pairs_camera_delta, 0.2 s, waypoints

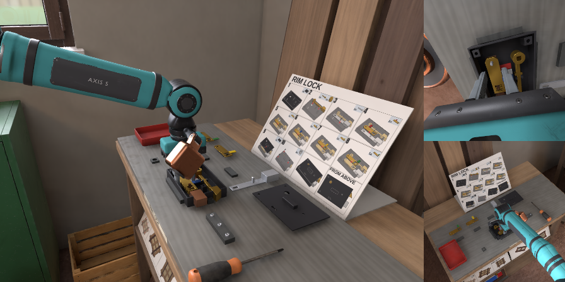R -74 100 834, 0 91 41, 90 -18 39, 33. Camera 478, 0 -91 -41

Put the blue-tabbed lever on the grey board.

position x=+0 y=+1 z=+0
